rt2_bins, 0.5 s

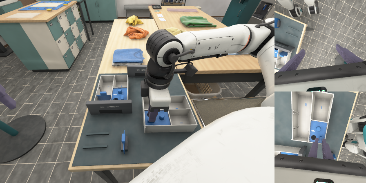R 311 -220 90, 1 1 -100, -85 52 0, 16. L 471 191 230, 0 0 -100, 0 100 0, 128. Base. Head -33 46. Camera 137 -44 468, 58 -38 -72, -55 -84 0

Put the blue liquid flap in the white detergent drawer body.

0 128 130 132 127 129 121 223 128 128 128 128 128 128 0 128 128 128 128 128
